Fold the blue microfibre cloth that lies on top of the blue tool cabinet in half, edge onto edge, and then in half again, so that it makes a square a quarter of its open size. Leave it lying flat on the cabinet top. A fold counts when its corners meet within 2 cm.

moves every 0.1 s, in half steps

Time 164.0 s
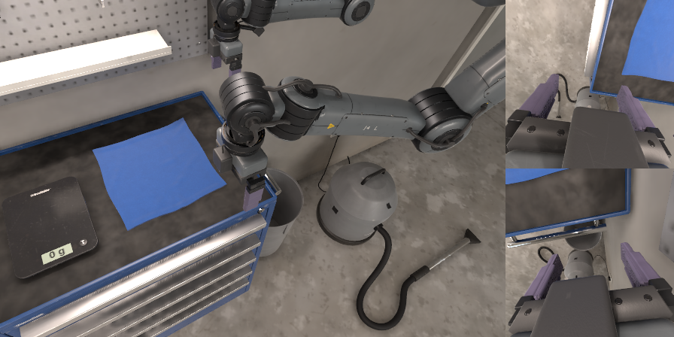C553 R494656444499600500450499586094e578610476 L504638340500600499449501586094e591601356

R500500500500500500460 L500500500500500500460
R503494485498498501460 L497496492498498501460
R506482462497496505460 L491490482497496505460
R510472439493494508500 L485484468492496509500
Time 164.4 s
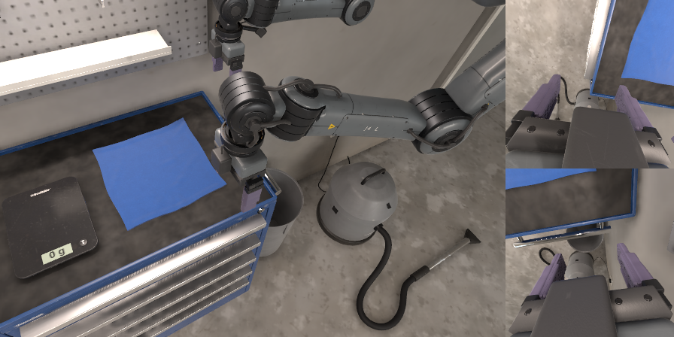C553 R495653438497600498448500585076e578610476 L502636337497600497447501585081e591600355

R512464422490492510460 L482478461490494513460
R512460409490490510460 L478474456490492513460
R512458409490490510500 L477474455490492513468
R512456412489492511500 L477474455490492513500
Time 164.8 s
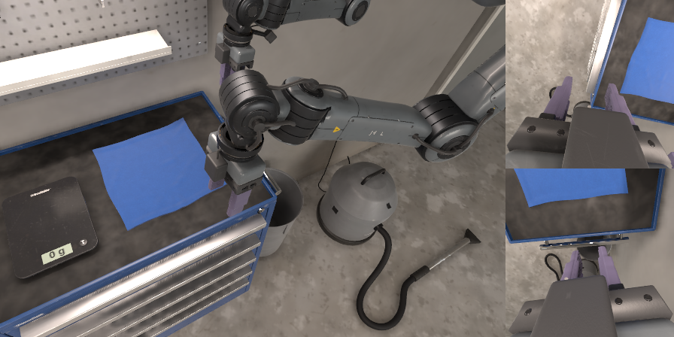C553 R497644418489599491442501581028e575610476 L497631327488599489442502582050e590599350

R515456412489492511500 L478474456488492514500
R513458410489490511500 L478474456488494514500
R514458408489490511500 L478474456490494513500
R514460408490490510500 L480474455490492513500
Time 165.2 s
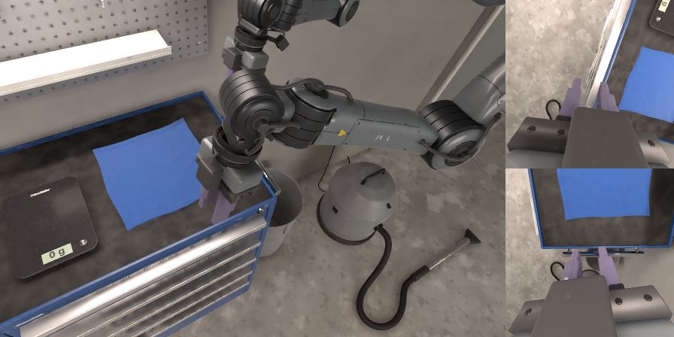C553 R501634398481596482436502577028e568610474 L492625317479596480438503578028e590598345

R512458409490490510500 L478474456488492514500
R513458410489490511500 L478474456487492513500
R515458412489490511500 L478474456490492513500
R515458412489490511500 L478472456490492513500
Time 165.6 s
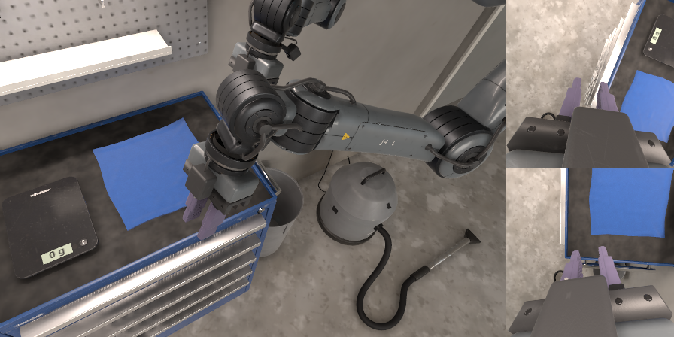C553 R503625378474593473430501572028e557610468 L487619307471591470432503574028e589595339

R515458409487490510500 L478474456490492513500
R515458409489490509500 L478474456488494514500
R515458409490490510500 L480474455488494514500
R513458410489490511500 L478472456490492513500
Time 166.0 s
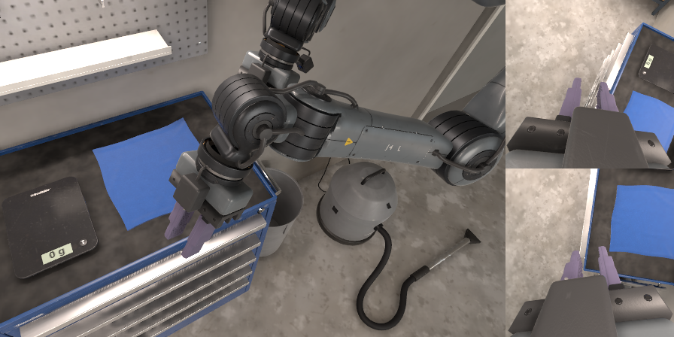C553 R507616358469588464425501566028e548607457 L482613297463584461428501570028e588593334

R512456409489490511500 L479472458490492513500
R512462422490492510500 L483478462490494510500
R511470443493494508500 L488484471492496509500
R507482467495496504500 L492490483495498507500
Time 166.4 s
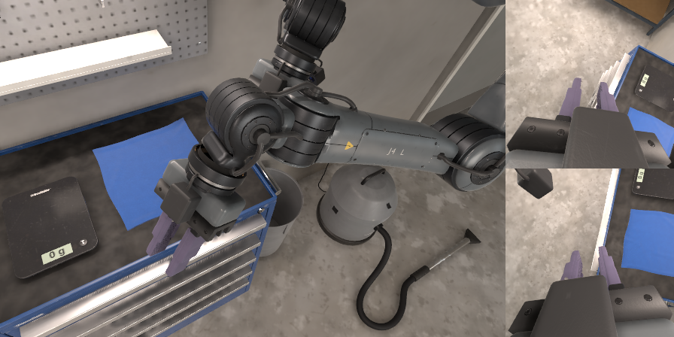C553 R509608342465583457422499562028e541602447 L479608290459579454425500566028e587590329

hold
hold
hold
hold
B500500499
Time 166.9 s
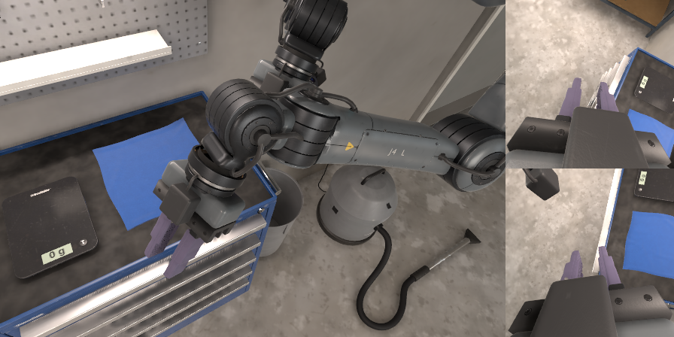C553 R509608342465583456421499562028e541602446 L479608290459578453425500566028e587590329

B500499491
B501498477
B501497462
L498498501 B501496450
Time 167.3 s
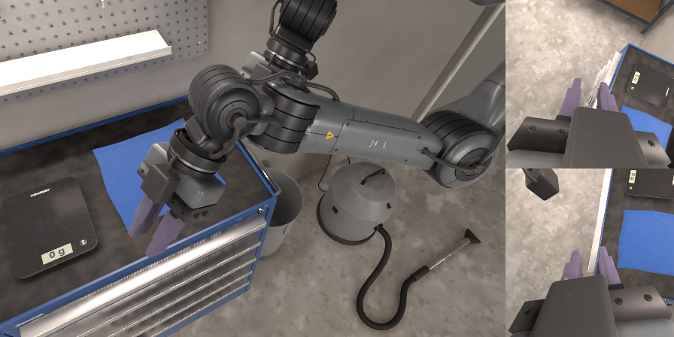C553 R503608349462583458426500567028e542602451 L469608299456578456430500571028e580590331

B501496440
B501495434
B501495431
B502495431
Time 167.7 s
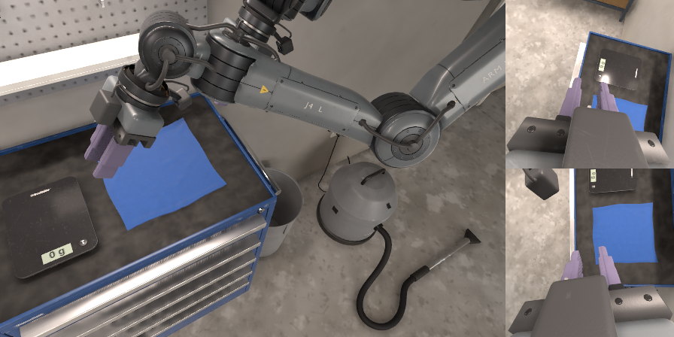C553 R489608373455583467440500580028e547602465 L446608331448578466445500584028e561590340

B502495435
B501496443
B501497454
B501497466
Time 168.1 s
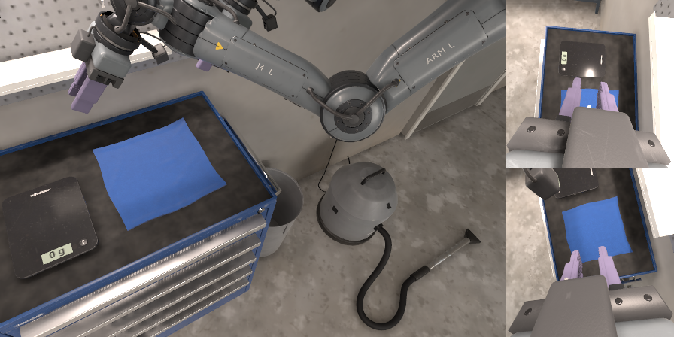C553 R481608397449583475456500590028e554602477 L430608363443578476461500592028e545590351

B500498480
hold
hold
hold
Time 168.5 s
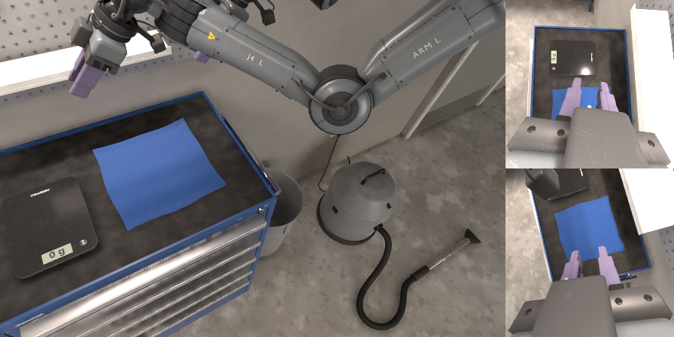C553 R480608401449583477459500591028e556602479 L428608369442578478465500593028e543590353

hold
hold
hold
R500502500 L500502500
R500506500e500506500 L500506500e500506500
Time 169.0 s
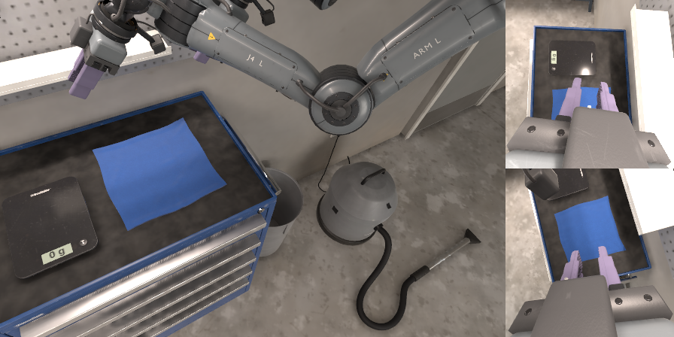C553 R479608401448583477459499591028e556602479 L428608369442578478465500594028e543590354

R500516500e500516500 L500516500e500516500
R500524500e500526500 L500524500e500526500
R500532500e500534500 L500532500e500534500
R500540500e500540500 L500540500e500538500
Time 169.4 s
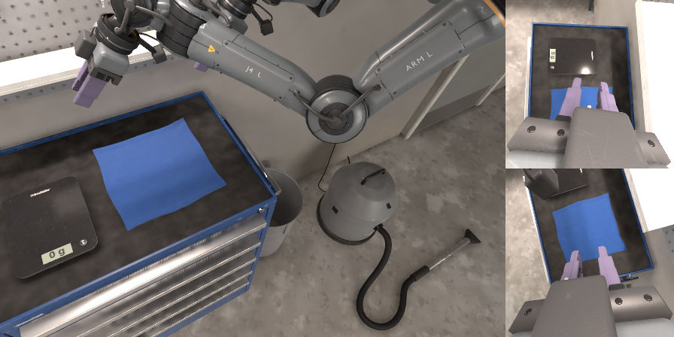C553 R479615401448583477459499591028e556607479 L428615369442578478465500594028e543595354

R500546500e501542502 L500548500e503542500
R500550500e502542503 L500550500e503542500
R500546500e501540502 L500544500e500540500
R500540500e500540500 L500540500e500540500
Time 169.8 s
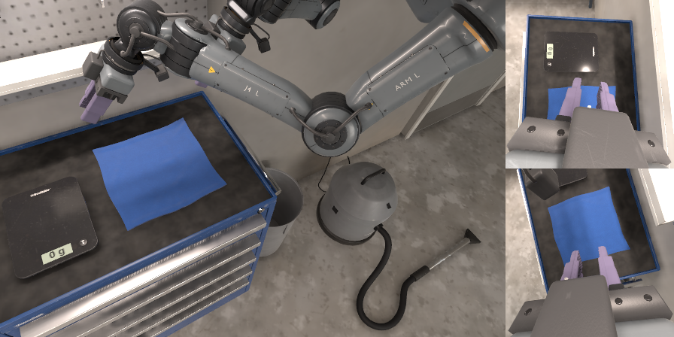C553 R479625401448583477459499591028e556616480 L428625369442578478465500594028e543604354

R500538500e500540500 L500538500e500540500
R500540500e500540500 L500540500e500540500
R500538500e500540500 L500538500e500540500
R500540500e500540500 L500540500e500540500
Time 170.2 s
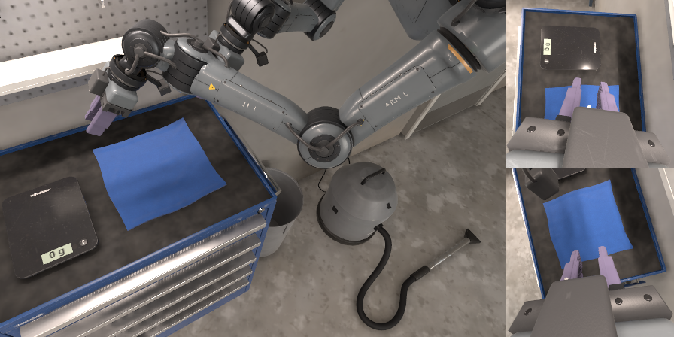C553 R479634401448583477459500591028e556625480 L428634369442578478465500594028e543613354

R500538500e500540500 L500538500e500540500
R500540500e500540500 L500540500e500540500
R500540500e500540500 L500538500e500540500
R500540500e500540500 L500540500e500540500
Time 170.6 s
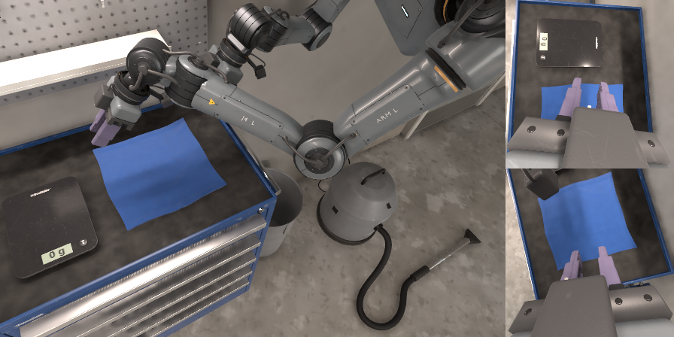C553 R479643401448583477459500591028e556634480 L428643369442578478465500594028e543622354

R500538500e500540500 L500538500e500540500
R500540500e500540500 L500540500e500540500
R500542500e501540502 L500542500e500540500
R500538500e500540500 L500540500e500540500
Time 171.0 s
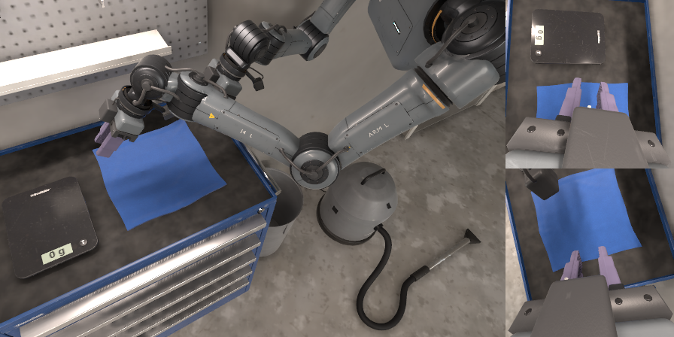C553 R479652401448583477459499591028e556643480 L428652369442578478465500594028e543631354

R500540500e500540500 L500540500e500540500
R500540500e500540500 L500540500e500540500
R501538502e500540500 L500538500e500540500
R500540500e500540500 L500540500e500540500
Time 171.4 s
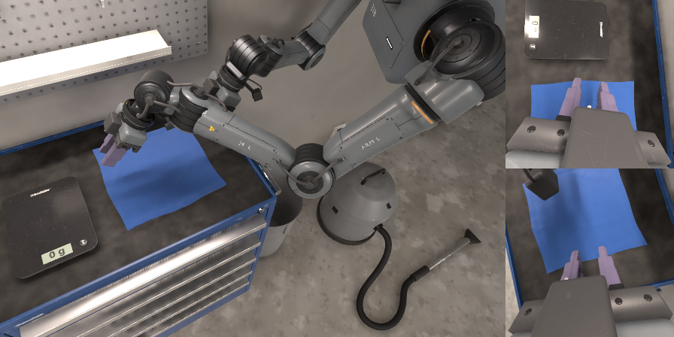C553 R480661401448583477459500591028e556652480 L428661369442578478465500594028e543640354

R500540500e500540500 L500538500e500540500
R500538500e500540500 L500538500e500540500
R500538500e500540500 L500538500e500540500
R500534500e499540498 L500536500e499538498
